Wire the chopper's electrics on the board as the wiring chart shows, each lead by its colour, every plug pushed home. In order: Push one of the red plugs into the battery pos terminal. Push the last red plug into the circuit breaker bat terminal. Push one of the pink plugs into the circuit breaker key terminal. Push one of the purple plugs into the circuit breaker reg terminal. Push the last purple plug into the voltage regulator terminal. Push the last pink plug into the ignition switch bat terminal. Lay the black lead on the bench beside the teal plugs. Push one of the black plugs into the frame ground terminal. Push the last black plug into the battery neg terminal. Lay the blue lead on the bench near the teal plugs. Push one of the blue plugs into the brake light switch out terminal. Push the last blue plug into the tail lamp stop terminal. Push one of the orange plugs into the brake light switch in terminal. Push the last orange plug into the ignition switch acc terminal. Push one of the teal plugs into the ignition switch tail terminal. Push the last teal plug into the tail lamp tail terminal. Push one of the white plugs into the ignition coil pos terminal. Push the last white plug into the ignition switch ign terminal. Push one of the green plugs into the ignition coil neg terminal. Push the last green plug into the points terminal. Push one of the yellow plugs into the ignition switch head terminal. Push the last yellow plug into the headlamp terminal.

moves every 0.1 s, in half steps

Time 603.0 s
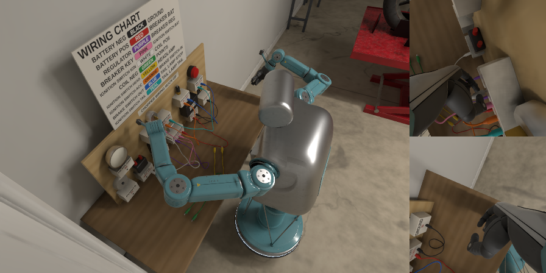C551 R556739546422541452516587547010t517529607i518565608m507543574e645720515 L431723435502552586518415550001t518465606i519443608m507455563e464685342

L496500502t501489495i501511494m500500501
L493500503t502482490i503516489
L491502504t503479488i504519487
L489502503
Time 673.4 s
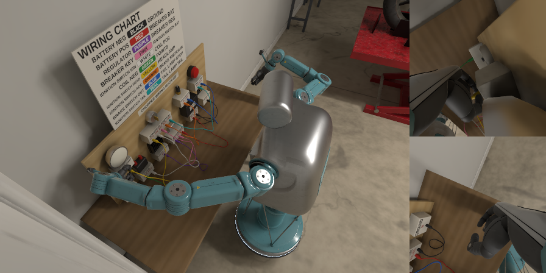C551 R556739546423541452516587547010t517529607i518565608m507543574e645720515 L403723387523531592502405532000t516465606i519444608m506455563e465687337

L500500500
hold
hold
hold
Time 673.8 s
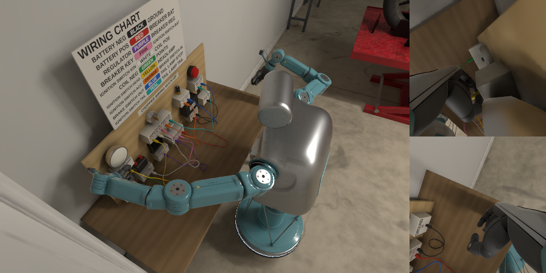C551 R556739546423541452516587547010t517529607i518565608m507543574e645720515 L403723387524531592502405532000t516465606i519444609m506455563e464687337

Lt501490495i502510494
Lt500495498i501505497
Lt500501500i500501500
Li500499500
Lt500502500i500498500
Lt500502500i500498499
Lt500503500i499497499
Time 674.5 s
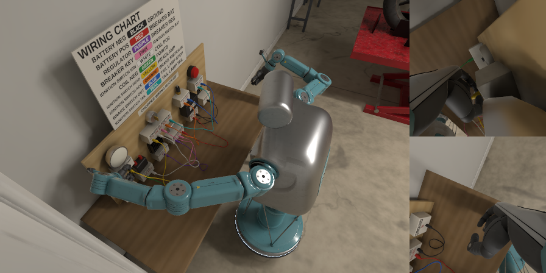C551 R556739546423541452516587547010t517529607i518565608m507543574e645720515 L403723387524531592502405532004t516467606i519442609m506455563e464687337

Lt500507501i498491499m500501505
Lt501505501i499493500m500500506
Lt501501500i499496500m500500506
Lm500500506
